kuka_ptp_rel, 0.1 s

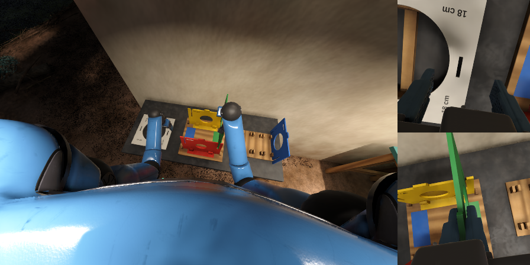R joints -23 9 121 -14 -99 20, 534 -80 1119, 55 -2 -83, -5 -100 0, 10. L joints 13 9 84 2 -83 -15, 521 304 888, 17 -1 -99, -5 -100 0, 76. Torso joints 819. Base. Camera 93 8 1725, 45 6 -89, 13 -99 0

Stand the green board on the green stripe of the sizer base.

R: PTP_REL {A1 0.00, A2 -1.10, A3 -1.46, A4 0.05, A5 2.49, A6 0.62}
R: GRIP(0.2)
